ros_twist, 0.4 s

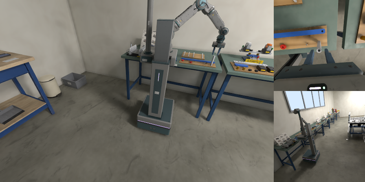R 239 -526 146, 0 0 -100, -9 -100 0, 36. Base. Camera -1295 -133 569, 78 26 -57, 31 -95 0

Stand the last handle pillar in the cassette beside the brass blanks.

twist: {linear: {x: 0.002, y: 0.004, z: -0.077}, angular: {x: 0.00, y: 0.00, z: 0.00}}
gripper: {position: 0.036}
cmd_vel: {linear: {x: 0.000, y: 0.000}, angular: {z: 0.000}}
